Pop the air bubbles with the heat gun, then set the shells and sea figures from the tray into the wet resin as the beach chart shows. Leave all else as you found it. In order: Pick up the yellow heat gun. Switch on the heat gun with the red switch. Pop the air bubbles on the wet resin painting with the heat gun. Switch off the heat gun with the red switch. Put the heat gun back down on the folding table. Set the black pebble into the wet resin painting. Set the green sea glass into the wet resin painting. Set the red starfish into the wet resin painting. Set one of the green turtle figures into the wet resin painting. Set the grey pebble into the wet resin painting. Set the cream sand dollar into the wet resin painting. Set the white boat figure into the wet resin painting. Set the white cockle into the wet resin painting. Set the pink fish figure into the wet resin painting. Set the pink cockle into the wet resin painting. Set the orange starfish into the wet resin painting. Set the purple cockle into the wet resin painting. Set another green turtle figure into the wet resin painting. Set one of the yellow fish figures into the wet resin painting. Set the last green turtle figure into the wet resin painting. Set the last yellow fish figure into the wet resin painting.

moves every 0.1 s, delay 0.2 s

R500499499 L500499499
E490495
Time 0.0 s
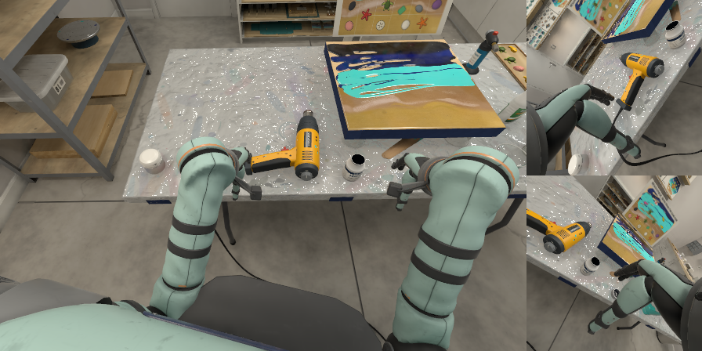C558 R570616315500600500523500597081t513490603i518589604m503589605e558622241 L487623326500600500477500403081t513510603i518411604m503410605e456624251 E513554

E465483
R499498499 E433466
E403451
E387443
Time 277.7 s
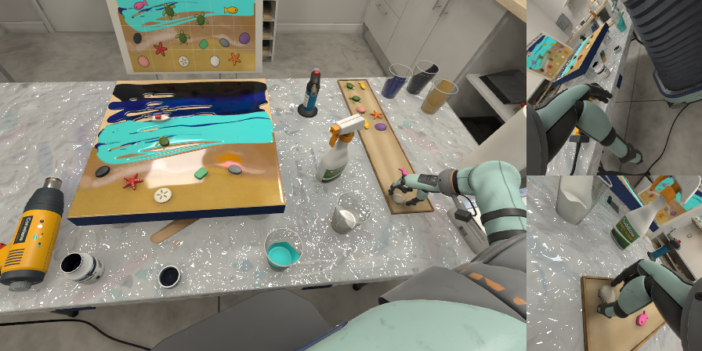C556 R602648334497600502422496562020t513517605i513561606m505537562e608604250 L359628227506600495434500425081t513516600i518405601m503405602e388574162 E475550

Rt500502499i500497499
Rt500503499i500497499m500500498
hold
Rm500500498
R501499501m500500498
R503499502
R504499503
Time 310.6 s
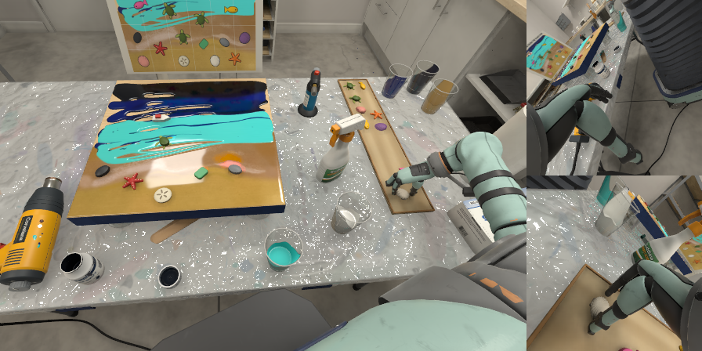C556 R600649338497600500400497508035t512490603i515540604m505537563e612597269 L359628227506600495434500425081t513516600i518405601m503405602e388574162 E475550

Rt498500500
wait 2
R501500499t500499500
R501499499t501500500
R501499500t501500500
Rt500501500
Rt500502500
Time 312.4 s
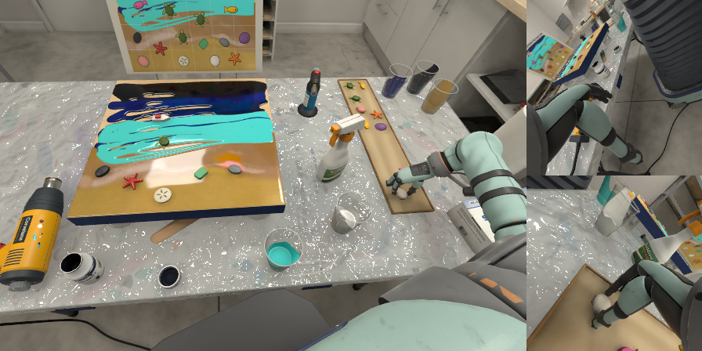C556 R600649338498600500400498508029t510496605i515540604m505537563e612597269 L359627227506600495434500425081t513516600i518405601m503405602e388574162 E475550

hold
Rt500501501
hold
hold
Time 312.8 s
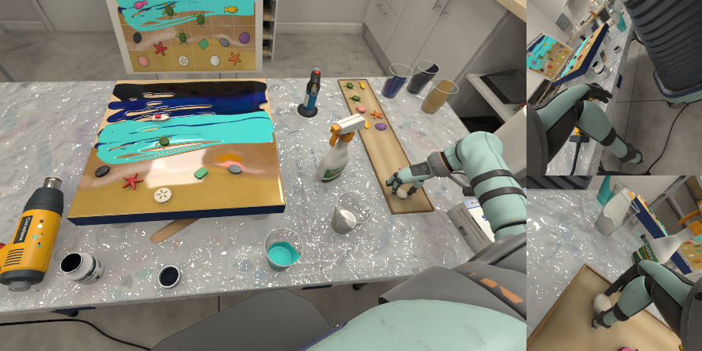C556 R600649338498600500400498508029t511496604i515540604m505537563e612597269 L359627227506600495434500425081t513516600i518405601m503405602e388574162 E475550

Rt501502500
hold
Rt500502500
hold
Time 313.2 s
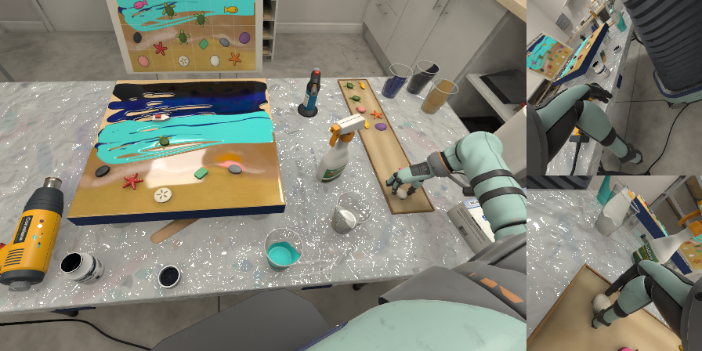C556 R600649338498600500400498508029t511497605i515540604m505537563e612597269 L359628227506600495434500425081t513516600i518405601m503405602e388574162 E475550

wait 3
Rt501501500
Rt500503500
Rt499503500
Rt498503500
hold
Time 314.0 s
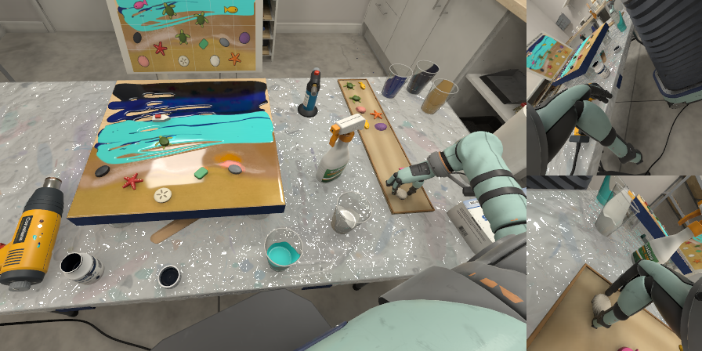C556 R600649338498600500400498508029t511496604i515540604m505537563e612597269 L359627227506600495434500425081t513516600i518405601m503405602e388574162 E475550

hold
hold
Rt501502501
hold
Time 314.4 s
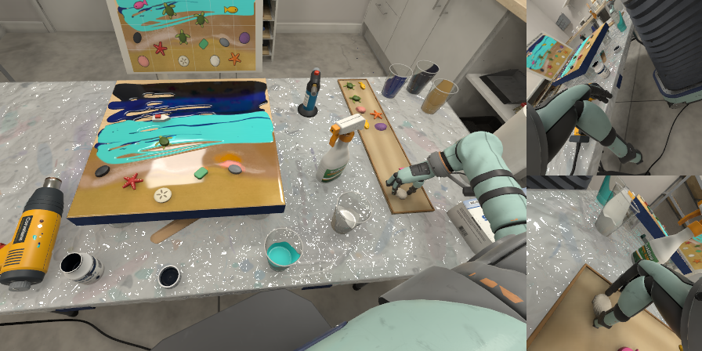C556 R600649338498600500400498508028t509497604i515540604m505537563e612597269 L359627227506600495434500425081t513516600i518405601m503405602e388574162 E475550

Rt502501501
Rt503501500
hold
hold
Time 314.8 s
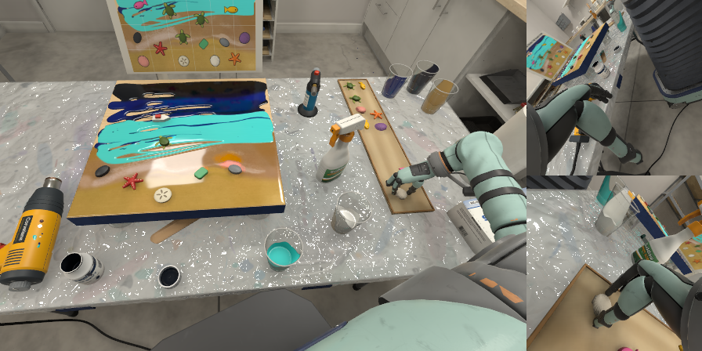C556 R600649338498600500400498508029t509497605i515540604m505537563e612597269 L359628227506600495434500425081t513516600i518405601m503405602e388574162 E475550

Rt501502500
Rt499502500
Rt498502500
R500499500
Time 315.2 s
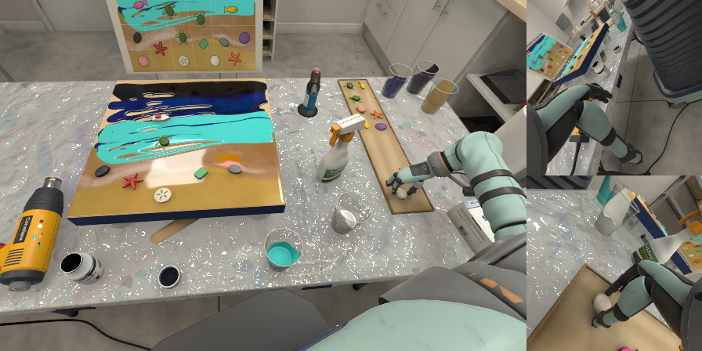C556 R600649338498600500400498508029t511497604i515540604m505537563e612597269 L359627227506600495434500425081t513516600i518405601m503405602e388574162 E475550

R500498500
Rt500501500
Rt501501500
R501498499
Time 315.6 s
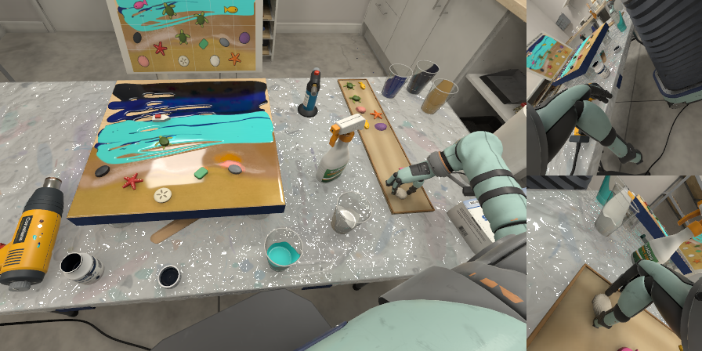C556 R600649339497600500400497508028t509498604i515541604m505537563e612597269 L359627227506600495434500425081t513516600i518405601m503405602e388574162 E475550

hold
Rt501501500
R500497500t501502500
R500496499
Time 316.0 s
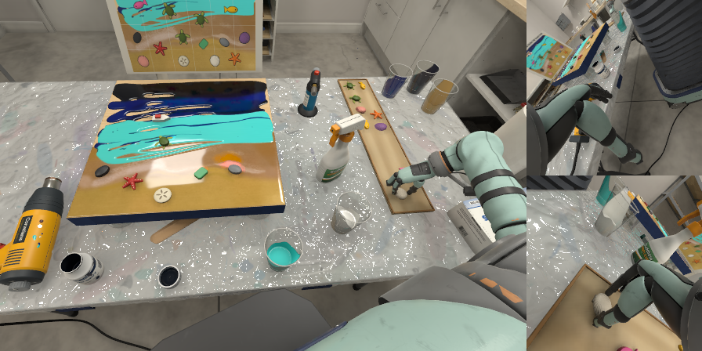C556 R600648338497600500400497508028t510498604i515541604m505537563e612597269 L359627227506600495434500425081t513516600i518405601m503405602e388574162 E475550

R500496499
R500495500t500501500
hold
R500500499
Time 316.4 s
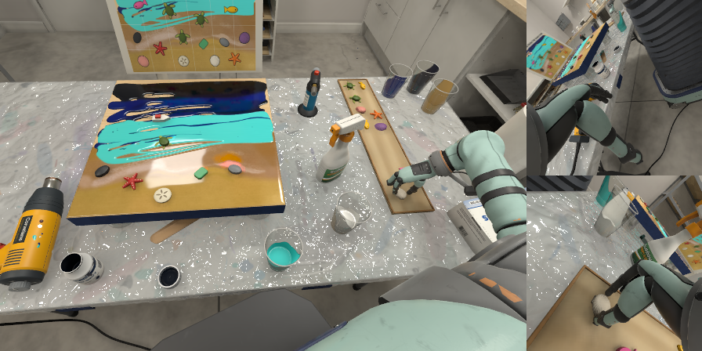C556 R600647338497600500400497508026t511500604i515540604m505537563e613597269 L359627227506600495434500425081t513516600i518405601m503405602e388574162 E475550

hold
hold
hold
hold
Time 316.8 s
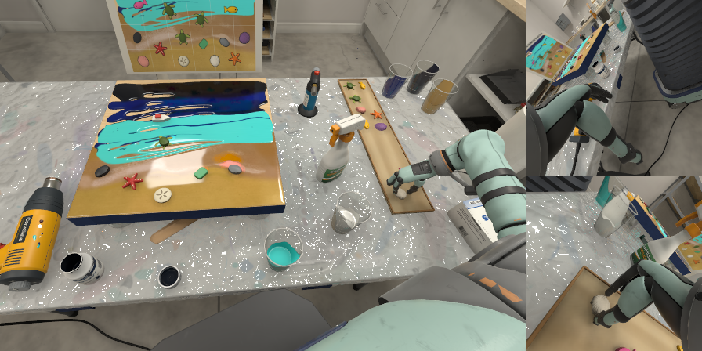C556 R600647338497600500400497508026t511500604i515540604m505537563e613597269 L359627227506600495434500425081t513516600i518405601m503405602e388574162 E475550

R501497500
R501495500500501500500
R502493499500505500500
R503493499500509500500
R504495499500513499500
R504497499500516499500
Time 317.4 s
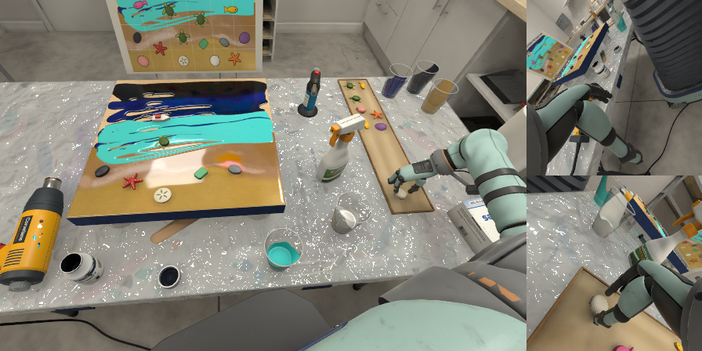C556 R600646338497600500401497511026t511500604i515540604m505537563e613596268 L359627227506600495434500425081t513516600i518405601m503405602e388574162 E475550

R504497498500516500500
R504497499500516500500
R504498499500517499500
R504497499500517499500
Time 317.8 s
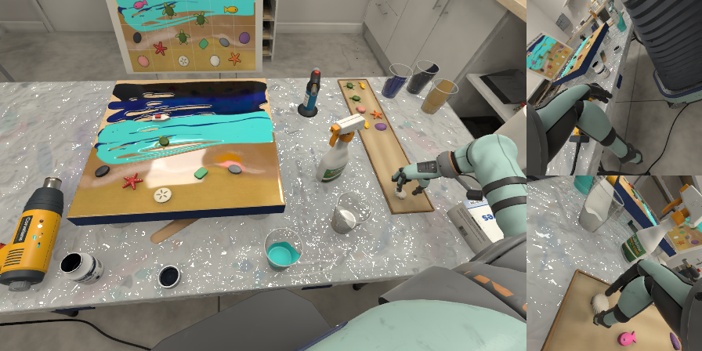C556 R602644338499600500406498533026t511500604i515540604m505537563e614597262 L359627227505600495434500425081t513516600i518405601m503405602e388574162 E475550

R504498499500513500500
R503498499501509500500
R501498499501505500500
R500499500500502500500
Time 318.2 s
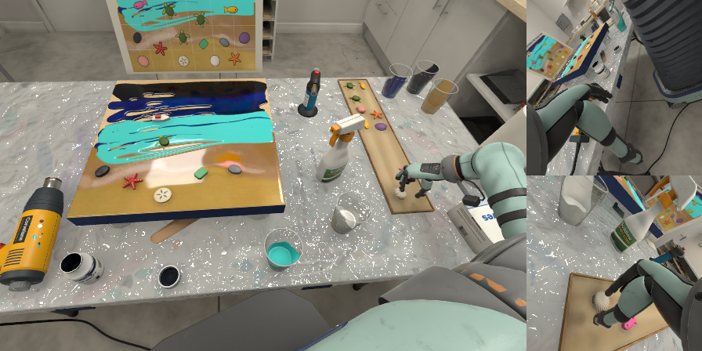C556 R604644338500600500417499556026t511500604i515540604m505537563e614598256 L359627227506600495434500425081t513516600i518405601m503405602e388574162 E475550

hold
hold
hold
Rt500499500i499507502
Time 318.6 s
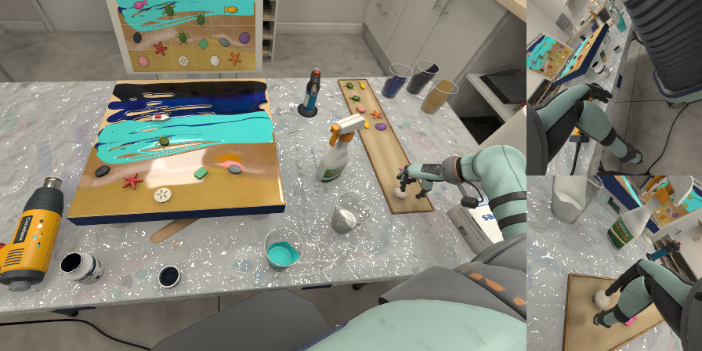C556 R604644338500600501419499558026t511500604i515540604m505537563e614598255 L359627227506600495434500425081t513516600i518405601m503405602e388574162 E475550

Rt501496501i499518504
Rt502495500i498537502
Rt502493500i499537499
Ri500526497
Rt501495499i500513497
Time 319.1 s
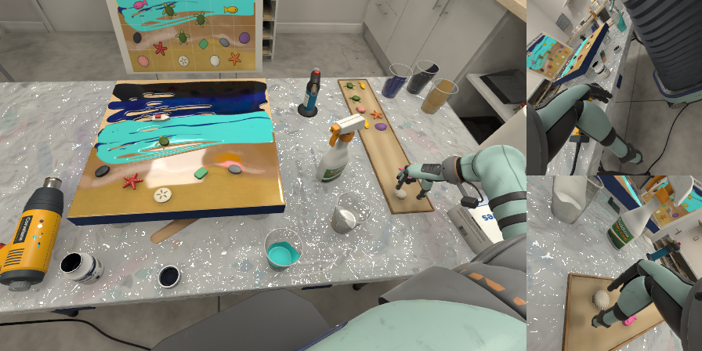C556 R604644338500600501419499558039t511496605i513559608m505537563e614598255 L359627227506600495434500425081t513516600i518405601m503405602e388574162 E475550

Ri500508497
hold
hold
R501499500500504500500t500502500i500498500e497504497
R501500500500509500500t500508501i500492500
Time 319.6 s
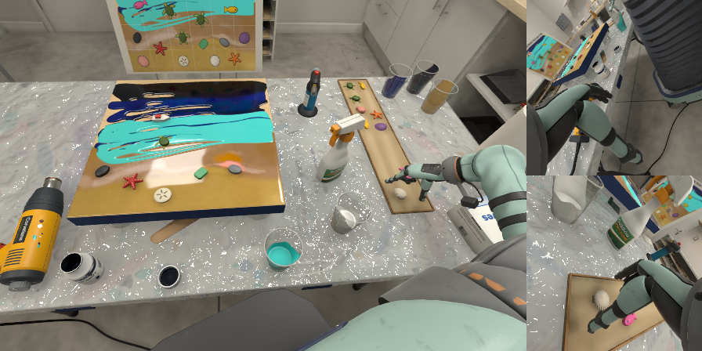C556 R604644338500600501419499558058t513490603i513585605m505537563e614598255 L359627227506600495434500425081t513516600i518405601m503405602e388574162 E475550

R500500500500513500500t500513501i500489500
R500499499500517500500t500514500
R501499499500518500500t500512500i500492499
R501500499500518500500t499511500i499496500
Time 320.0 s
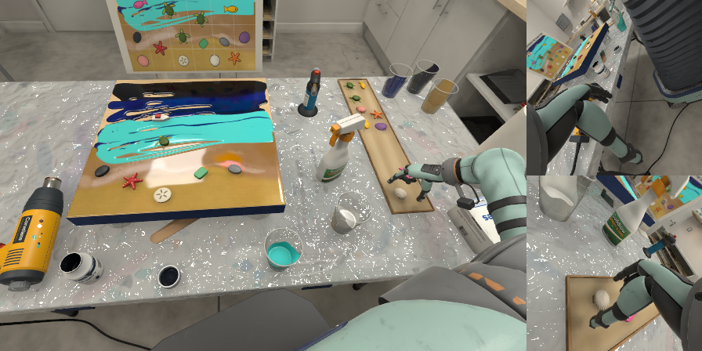C556 R604644338500600501429499570043t513500605i513575606m505537563e612600251 L359627227505600495434500425081t513516600i518405601m503405602e388574162 E475550

R501500500500519500500t500506500i500495500e491508489
R501500500500519500500t500504500i500495500
R501500500500518500500t500503500
R501501499500518500500t501516497i502483497m500500498
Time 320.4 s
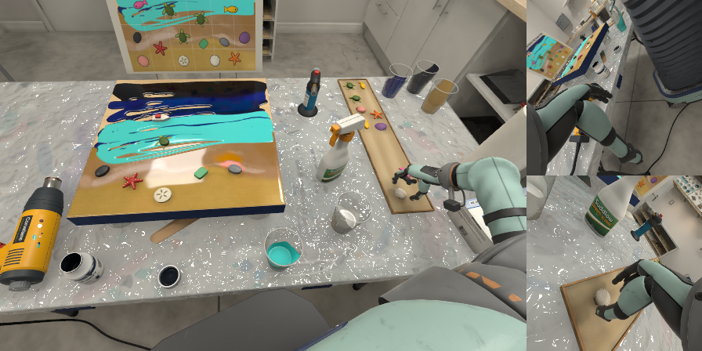C556 R604644338500600500449500586029t513511604i513570605m505537563e609603248 L359627227505600495434500425081t513516600i518405601m503405602e388574162 E475550

R501500499500518500500t500501500i500497500m500500499
R501500500500518500500i499503500m500500501e486512494
R501500500501519500500m500500501
R501500500500518500500
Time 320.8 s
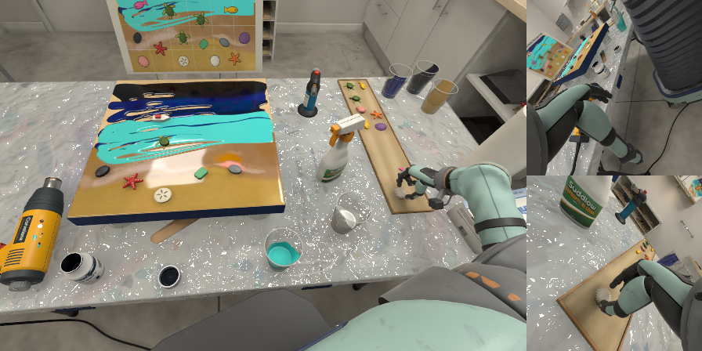C556 R604645338500600500479500598017t513519604i514559605m505537562e604607244 L359628227505600495434500425081t513516600i518405601m503405602e388574162 E475550

R501500500500514499500
R501500500500510499500
R501499500500506500500
hold
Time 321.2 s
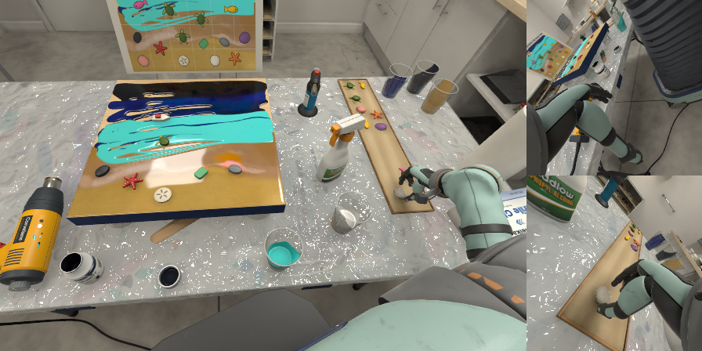C556 R605645338500600501503499600024t513514604i512565605m505537562e599611243 L359627227506600495434500425081t513516600i518405601m503405602e388574162 E475550

hold
R500500500
R500501500500499500500
R500502500500498500500
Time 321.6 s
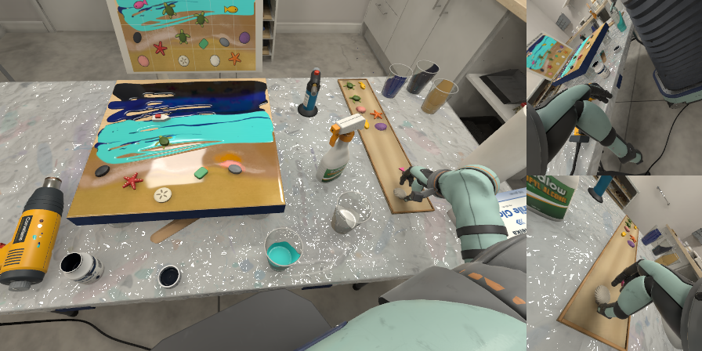C556 R605645338500600500507500600024t513514604i512565605m505537562e598611243 L359627227506600495434500425081t513516600i518405601m503405602e388574162 E475550

R500503500
R500504500500498500500
R500504500
R500503500500499500500
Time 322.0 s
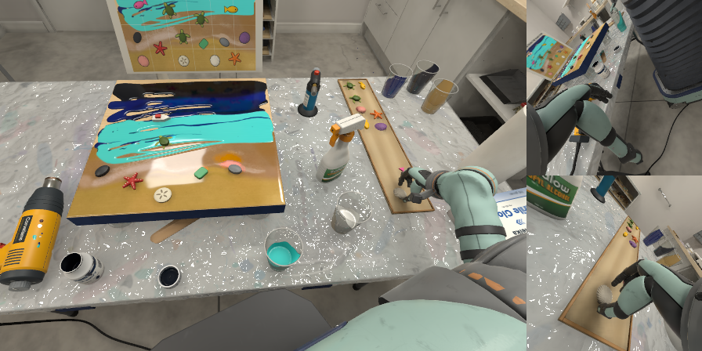C556 R605647338500600500505500600024t513514604i512565605m505537562e598611243 L359627227506600495434500425081t513516600i518405601m503405602e388574162 E475550

R500501500500499500500
hold
hold
Rt500506500i500496500
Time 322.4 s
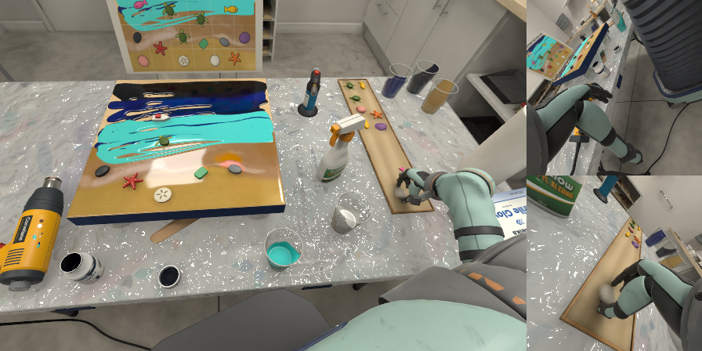C556 R604648338500600500503499600024t513514604i512565605m505537562e598612243 L359627227506600495434500425081t513516600i518405601m503405602e388574162 E475550

hold
Ri500496500
Rt500504500i500496500
Rt500502500i500498500
Rm500500498
Rt500504499i501497500m500500497
hold
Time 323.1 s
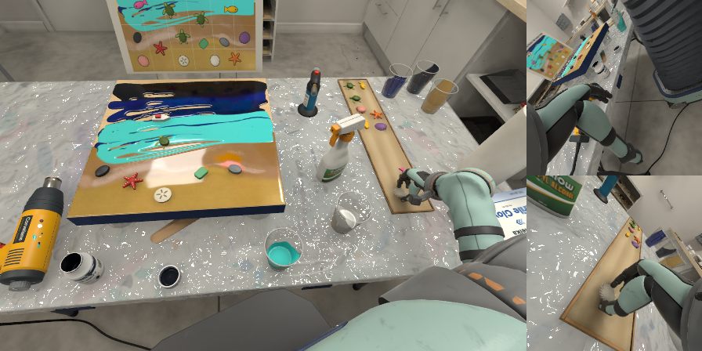C556 R604648338500600501503499600018t513519605i512562605m505537562e598612243 L359627227506600495434500425081t513516600i518405601m503405602e388574162 E475550

Rm500500498
Ri500496499
Rm500500499
R501500500499500500500
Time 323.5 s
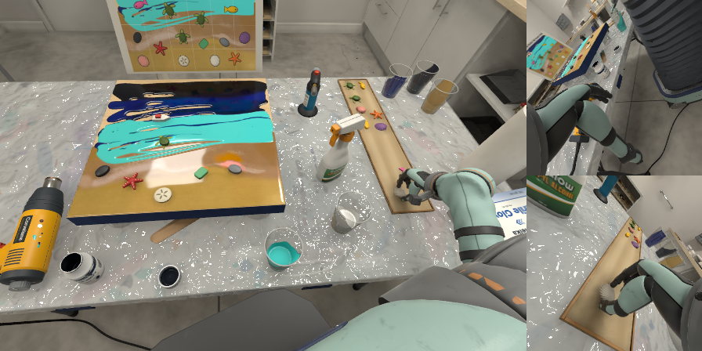C556 R604648338500600501503499600017t513520604i513561605m505537559e598611243 L359627227506600495434500425081t513516600i518405601m503405602e388574162 E475550

R501499500496500500500
R500498501494500500500
R500499502492500500500
R500498502491500500500
R501498502491500501500
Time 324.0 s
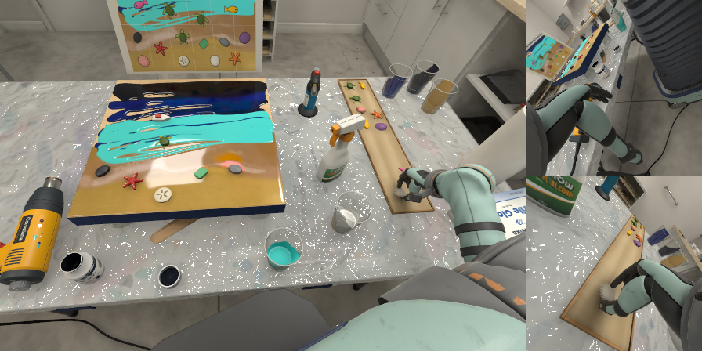C556 R604648338500600494503506600016t513520604i513560605m505537559e601610247 L359627227506600495434500425081t513516600i518405601m503405602e388574162 E475550

R501499501492500501500
R501499501494500500500
R501499500
R501499500499500500500
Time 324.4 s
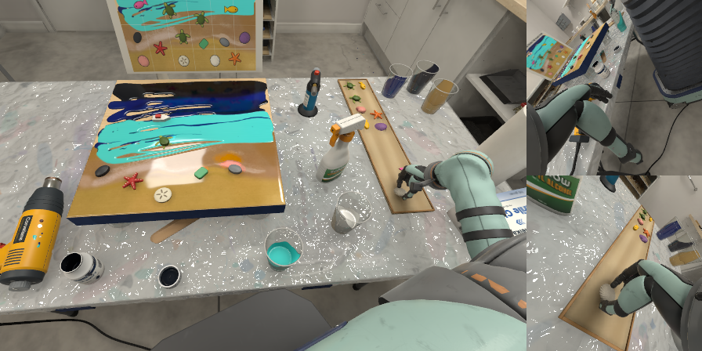C556 R604647338500598482502518598017t513519604i513561605m505537559e604608252 L359627227506600495434500425081t513516600i518405601m503405602e388574162 E475550

R501500499499500500500
hold
hold
R500500498
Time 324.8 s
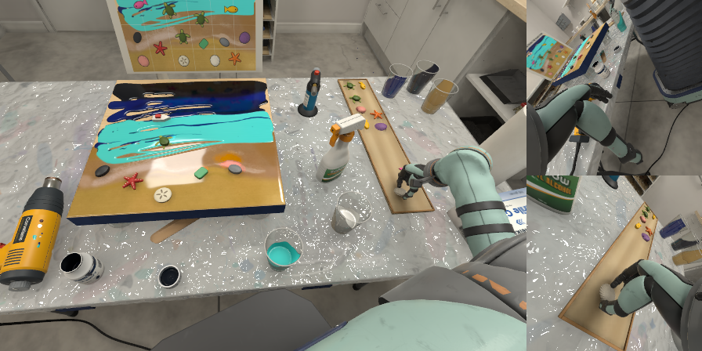C556 R604647338500598480502520598016t513520604i513561605m505537559e604608252 L359627227506600495434500425081t513516600i518405601m503405602e388574162 E475550

R500499496500499500500
R501499493500498500500e498501494
R501500490500497500500
R500500489500497500500
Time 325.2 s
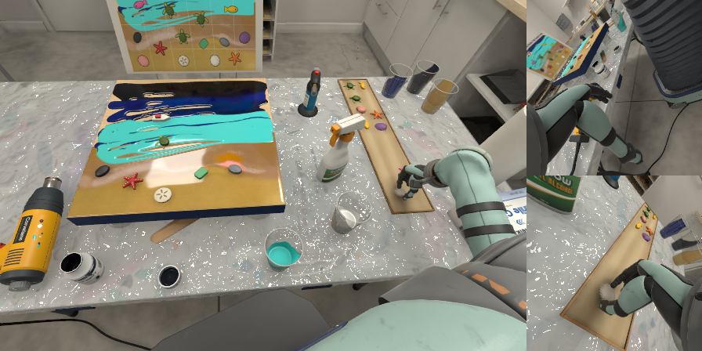C556 R604647337500598480502520598016t513520604i513561605m505537559e604608252 L359627227506600495434500425081t513516600i518405601m503405602e388574162 E475550

R501500488500497501500
R501500487499497501500
R501500488499497500500
R501500488500497500500
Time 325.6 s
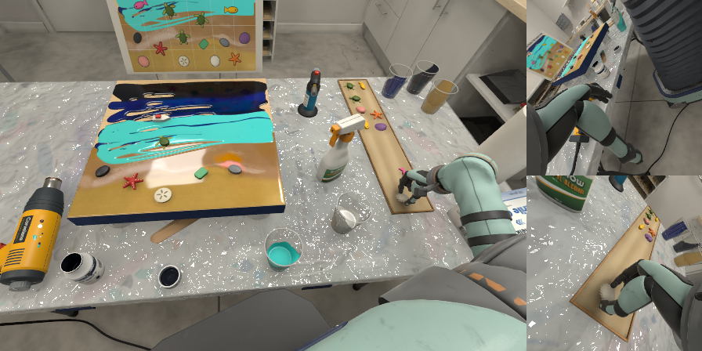C556 R605647332501598480497520598016t513520604i513561605m505537559e604607246 L359628227506600495434500425081t513516600i518405601m503405602e388574162 E475550

R500499488500497500500
R500500491502498500500
R501501496505499501500
R501501498506500501500
